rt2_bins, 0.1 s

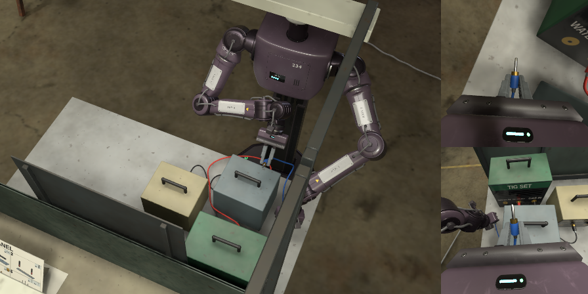R 434 29 337, 68 0 -74, 0 -100 0, 17. L 552 167 53, 29 -9 -95, 31 -93 18, 16. Base. Camera 1442 221 2046, -50 -19 -85, -36 93 0

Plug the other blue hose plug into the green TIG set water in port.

0 123 126 121 128 135 127 254 124 128 129 123 124 123 254 128 128 128
